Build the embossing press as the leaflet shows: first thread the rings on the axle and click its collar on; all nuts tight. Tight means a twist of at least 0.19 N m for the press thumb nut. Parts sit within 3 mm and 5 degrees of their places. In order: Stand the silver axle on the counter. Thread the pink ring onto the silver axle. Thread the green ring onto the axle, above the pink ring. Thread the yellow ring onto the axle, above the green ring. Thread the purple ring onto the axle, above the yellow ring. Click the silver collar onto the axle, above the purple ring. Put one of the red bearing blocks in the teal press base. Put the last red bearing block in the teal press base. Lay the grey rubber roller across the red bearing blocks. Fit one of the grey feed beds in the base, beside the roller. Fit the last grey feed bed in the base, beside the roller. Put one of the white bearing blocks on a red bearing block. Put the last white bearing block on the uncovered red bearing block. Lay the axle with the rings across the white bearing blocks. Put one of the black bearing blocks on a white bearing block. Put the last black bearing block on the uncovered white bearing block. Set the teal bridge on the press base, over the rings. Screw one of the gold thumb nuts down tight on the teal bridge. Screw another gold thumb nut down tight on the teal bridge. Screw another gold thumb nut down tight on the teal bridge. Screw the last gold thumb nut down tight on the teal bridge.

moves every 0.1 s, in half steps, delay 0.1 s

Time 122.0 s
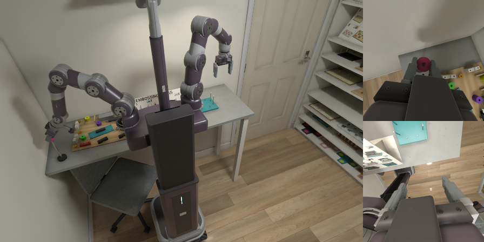C540 R555678569500600500594500533094e518585523 L284725484436577507511500599033e350618478

L503502499
L501502498
hold
hold
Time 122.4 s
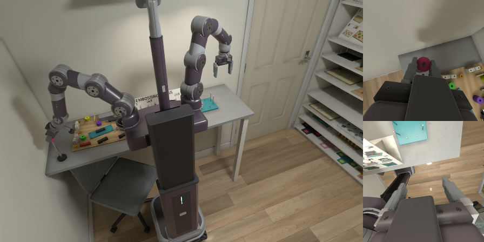C540 R555678569500600500594500533094e518585523 L284726484436577507511500599033e349619478

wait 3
L503502499
L503508499
L503510499
L502510501
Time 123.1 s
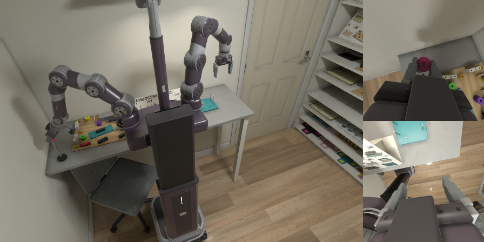C540 R555678569500600500594500533094e518585523 L284728484436577507511500599033e348620478

L502510501
L503508499
L501508498
L502510501
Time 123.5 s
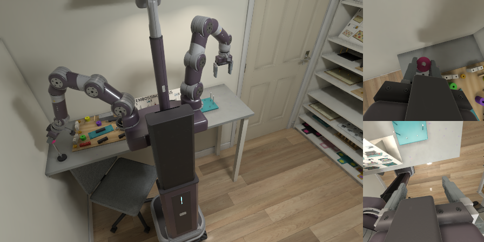C540 R555678569500600500594500533094e518585523 L284730484436577507511500599033e347622478

L502510501
L503508499
L503508499
L503508499
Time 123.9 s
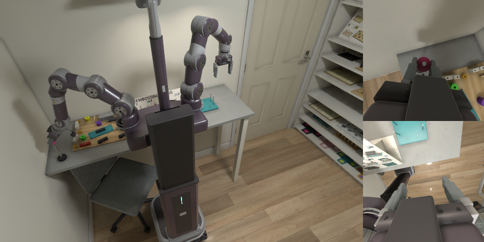C540 R555678569500600500594500533094e518585523 L284733484436577507511500599033e346624478

L502508501
L500508500
L501510498
L503510499
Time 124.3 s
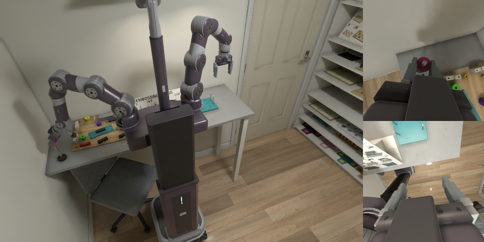C540 R555678569500600500594500533094e518585523 L284735484436577507511500599033e345626478

L503508499
L503508499
L502510501
L502510501
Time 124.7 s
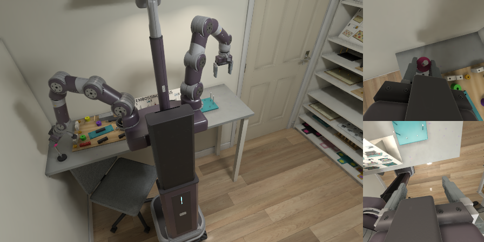C540 R555678569500600500594500533094e518585523 L284738484436577507511500599033e344629478

L500508500
L501508498
L503508499
L502508501
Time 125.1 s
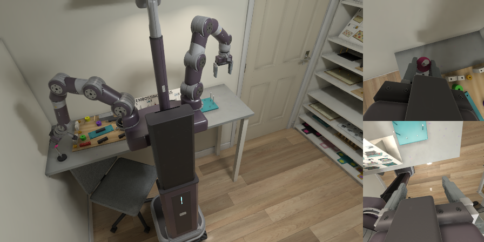C540 R555678569500600500594500533094e518585523 L284740484436577507511500599033e343631478

L502510501
L503510499
L503510499
L503510499
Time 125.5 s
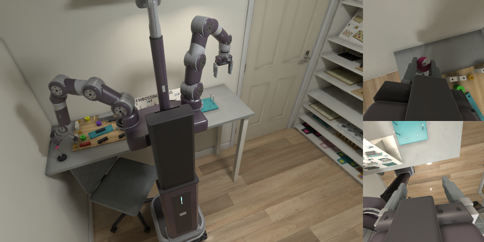C540 R555678569500600500594500533094e518585523 L284743484436577507511500599033e342633478

L503508499
L502508501
L502508501
L502510501
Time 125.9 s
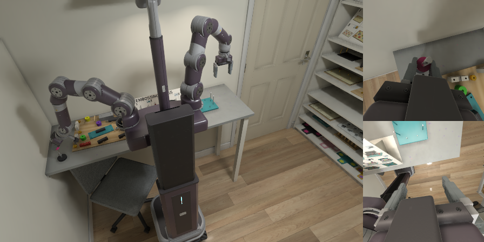C540 R555678569500600500594500533094e518585523 L284745484436577507511500599033e342635478

L503510499
L501508498
L501508498
L502508501
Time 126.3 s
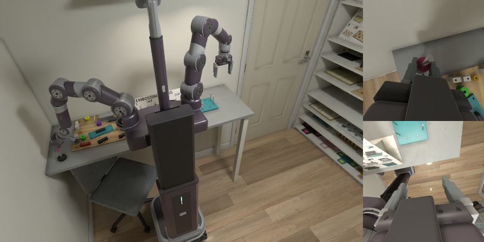C540 R555678569500600500594500533094e518585523 L284748484436577507511500599033e341637478

L502508501
L503510499
L503510499
L501508498
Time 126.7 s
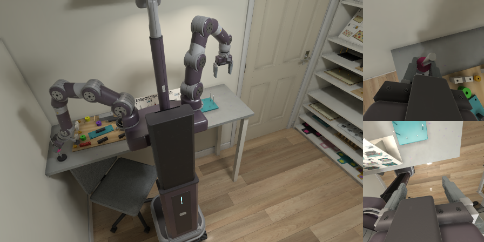C540 R555678569500600500594500533094e518585523 L284750484436577507511500599033e340640478

L502508501
L502508501
L503508499
L503510499
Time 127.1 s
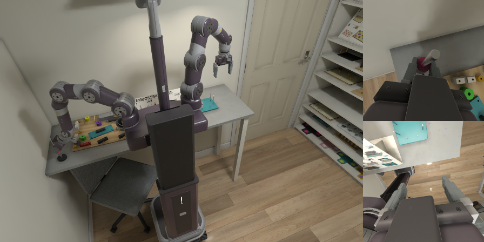C540 R555678569500600500594500533094e518585523 L284753484436577507511500599033e340642478

L503510499
L503510499
L503508499
L503508499
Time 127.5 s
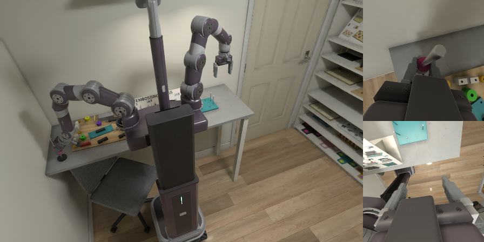C540 R555678569500600500594500533094e518585523 L284755484436577507511500599033e339644478

L502506501
L502504501
hold
L503500499
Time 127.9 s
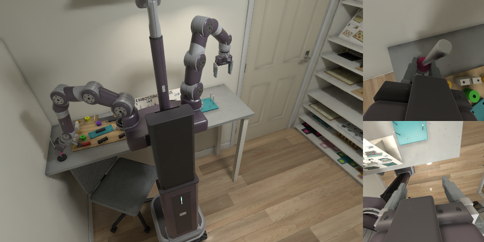C540 R555678569500600500594500533094e518585523 L284757484436577507511500599033e339646479

L503502499
L502502501
L502502501
L502504501
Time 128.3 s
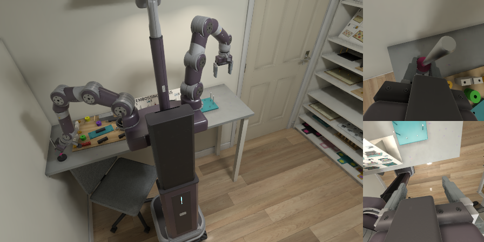C540 R555678569500600500594500533094e518585523 L284758484436577507511500599033e339646479

hold
L503502499
hold
hold
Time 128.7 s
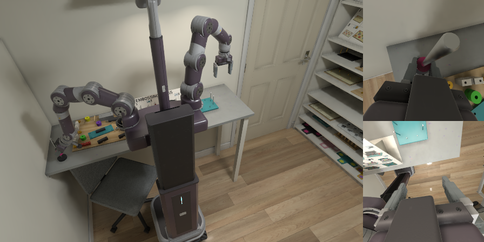C540 R555678569500600500594500533094e518585523 L284758484436577507511500599033e338647479

hold
hold
L502500501500500500515
hold
hold
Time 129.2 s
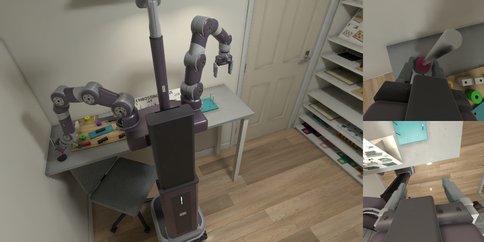C540 R555678569500600500594500533094e518585523 L284759484436577507511500599048e338647479

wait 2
L505498497
L509496497
L520494498
L530492497
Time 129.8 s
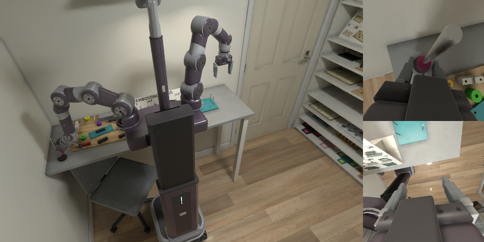C540 R555678569500600500594500533094e518585523 L286758484436577507511500599048e339647478

L539488496
L546486494
L544484493
L535486495
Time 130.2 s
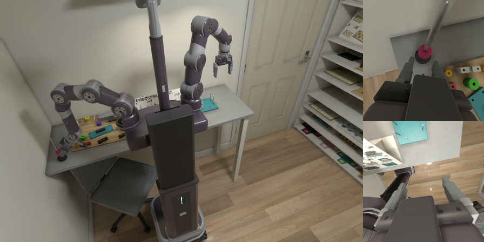C540 R555678569500600500594500533094e518585523 L295756483436577507511500599048e341643478

L520492498
hold
hold
hold
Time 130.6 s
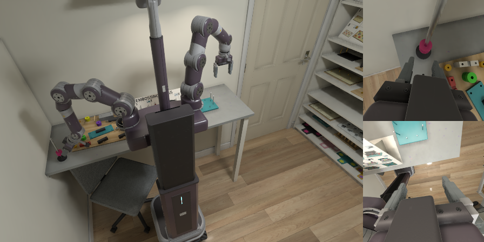C540 R555678569500600500594500533094e518585523 L298755483436577507511500599048e341642478

hold
hold
L506492515500502500500
L511486531500504500500
L516482547500508500500
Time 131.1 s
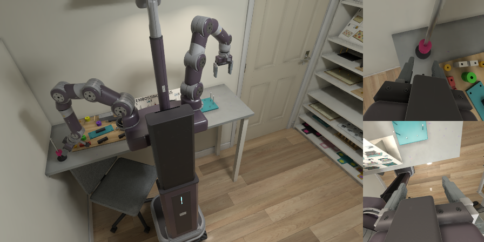C540 R555678568500600500594500533094e518585523 L298754485436577508512500599048e342640480

L518478561500510500500
L521478566500510500500
L520478568500512500500
L518488569501512498500
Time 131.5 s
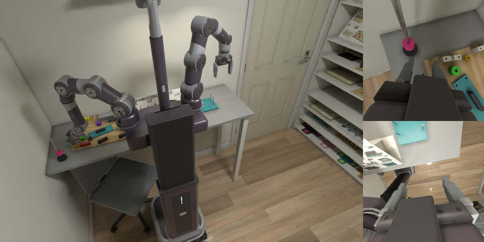C540 R555678569500600500594500533094e518585523 L302750498437577512519500598048e345636491

L514498568503512499500
L509508568502512501500
L506518567500512500500
L504526564500510500500
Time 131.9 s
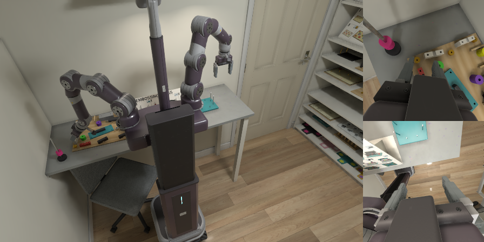C540 R555678569500600500594500533094e518585523 L305750513439577518528500596048e348638501

L504526558502510501500
L505520544502508501500
L504512527500504500500
L503504511
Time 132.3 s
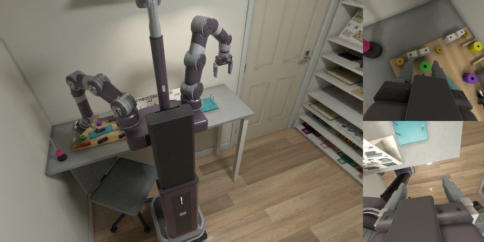C540 R555678569500600500594500533094e518585523 L305756525440577522534500594048e349643508

hold
hold
hold
L501502498
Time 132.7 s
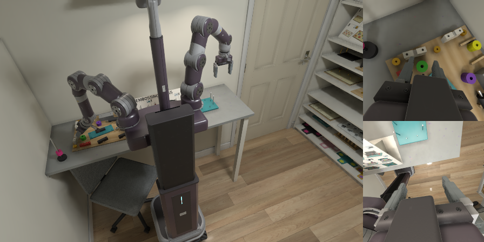C540 R555678569500600500594500533094e518585523 L305756526440577522534500594048e349643508

L503508499500502500500
L503510499
L503510499
L501508498
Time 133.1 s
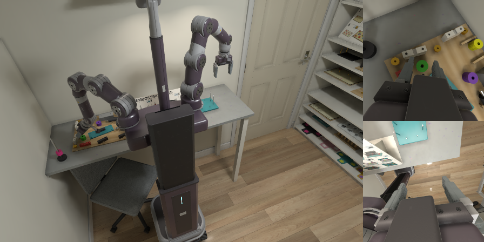C540 R555678569500600500594500533094e518585523 L306758526440577522535500594048e349645509

L501508498
L503510499
L503510499
L503508499502500501500
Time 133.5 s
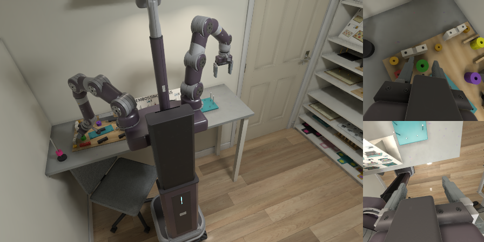C540 R555678569500600500594500533094e518585523 L306761526440577522535500594048e348648509

L503508499
L503510499
L503510499
L501510498
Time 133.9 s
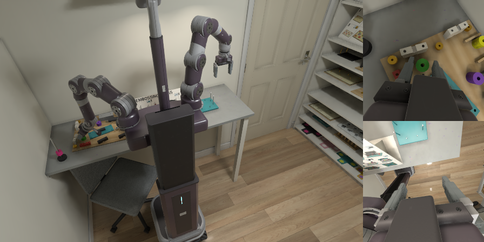C540 R555678569500600500594500533094e518585523 L306763526440577523535499594048e348650509

L501508498
L503508497
L503510497
L503510499
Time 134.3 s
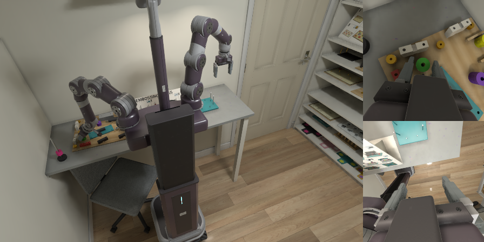C540 R555678569500600500594500533094e518585523 L306766526440577523535499594048e348653509

L501508498500502500500
hold
hold
hold
L503498499500500500460
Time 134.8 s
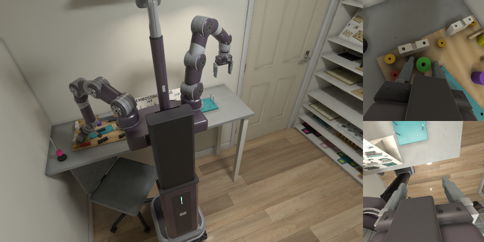C540 R555678569500600500594500533094e518585523 L306767526440577523536500593048e347654509

L503498499500500500460
L501498498500500500461
hold
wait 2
Re502500501 L501492498e494494504
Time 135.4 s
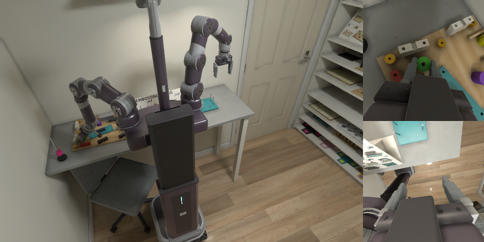C540 R555678569500600500594500533094e518585523 L306767526440577523536500593034e347654509

L501486498
L500480500
L503472499
L501464498
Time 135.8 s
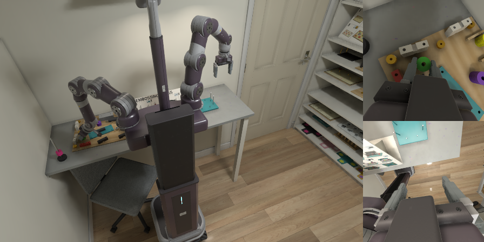C540 R555678569500600500594500533094e518585523 L306764526440577523536500593034e347650509

L501462496
L501460492500498500500
L499458485500496500500
L499448477500494500500
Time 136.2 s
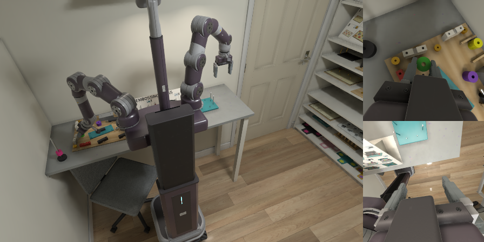C540 R555678569500600500594500533094e518585523 L306755525440577523535500594034e348641507

L497434470500492500500
L494432467500492500500
L491434461500492500500
L487438456500492500500
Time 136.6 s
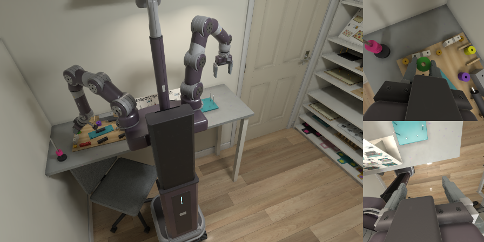C540 R555678569500600500594500533094e518585523 L305742518439577520530499595034e351627501

L480444451500492500500
L475450448499490502500
L472456443500490500500
L473458441498490499500
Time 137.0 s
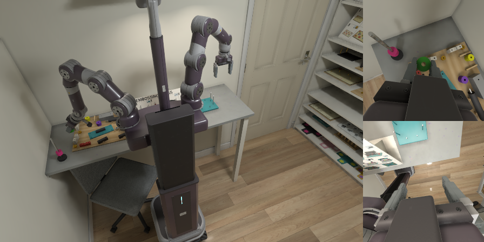C540 R555678569500600500594500533094e518585523 L301730508438577516524499597034e353618492

L474458439498490499500
L472456438500492500500
L473456441500492500500
L473456441499490502500
